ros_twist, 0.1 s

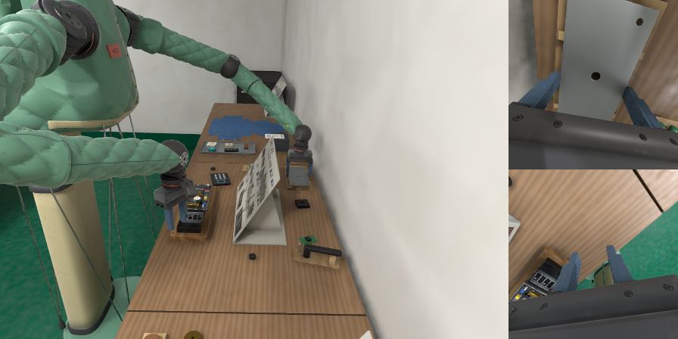R 396 -359 184, 0 0 -100, -54 -84 0, 40. L 847 307 31, 0 0 -100, -100 3 0, 96. Base. Camera 603 -1183 745, 1 91 -42, 100 0 3

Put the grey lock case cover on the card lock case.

right_twist: {linear: {x: 0.000, y: 0.000, z: 0.000}, angular: {x: 0.00, y: 0.00, z: 0.00}}
right_gripper: {position: 0.040}
left_twist: {linear: {x: 0.000, y: -0.001, z: -0.003}, angular: {x: 0.02, y: 0.02, z: 0.00}}
left_gripper: {position: 0.086}
cmd_vel: {linear: {x: 0.000, y: 0.000}, angular: {z: 0.00}}
